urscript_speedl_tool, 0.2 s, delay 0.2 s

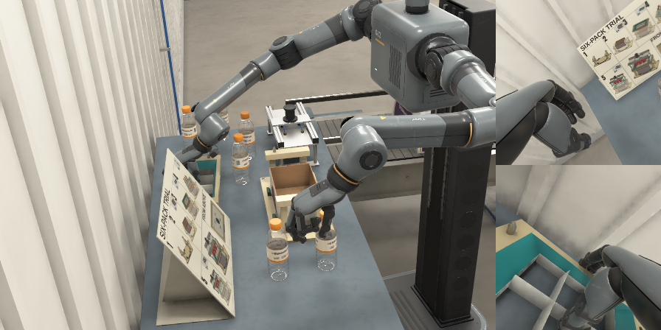R -291 1047 1738, -11 99 0, -99 -11 -2, 77, tips 16 1 125, 28 95 125, 6 94 125, -13 40 60. L 73 776 1055, 0 100 1, 100 0 6, 26, tips 17 -26 124, 25 -68 125, 6 -68 124, -13 -40 66. Base. Camera 1877, -4 50 87, 100 8 0

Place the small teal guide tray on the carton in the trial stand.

speedl(in_tool([0.000, 0.010, -0.105, 0.00, 0.00, 0.00]), a=5) # right
rq_move(90) # right
set_thumb([0.000, 0.000, 0.000]) # right
set_index([0.000, 0.000, 0.000]) # right
set_middle([0.000, 0.000, 0.000]) # right
set_ring([0.000, 0.000, 0.000]) # right
speedl(in_tool([0.000, 0.000, 0.000, 0.00, 0.00, 0.00]), a=5) # left
rq_move(186) # left
set_thumb([0.000, 0.000, 0.000]) # left
set_index([0.000, 0.000, 0.000]) # left
set_middle([0.000, 0.000, 0.000]) # left
set_ring([0.000, 0.000, 0.000]) # left
set_base([0.000, 0.000, 0.00])
